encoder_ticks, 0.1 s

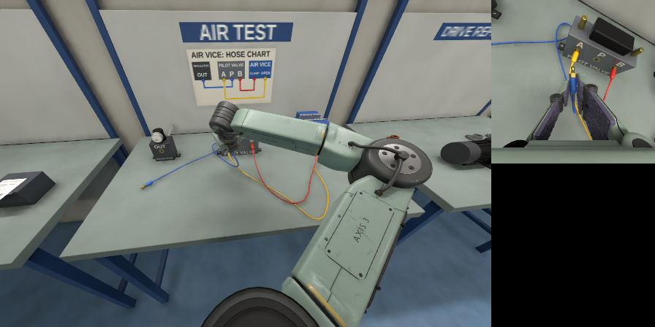R joints 40 107 -81 114 -103 73 39, 771 190 126, 58 17 -80, 58 -77 26, 13. Torso joints 592. Base. Head 11 40. Camera 239 17 511, 75 15 -64, 20 -98 0
2501,3271,1131,3349,874,2883,2497,13,592,0,0,2048,2176,2503

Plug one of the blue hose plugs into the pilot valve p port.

2482,3265,1095,3326,829,2922,2586,0,593,0,0,2048,2177,2503
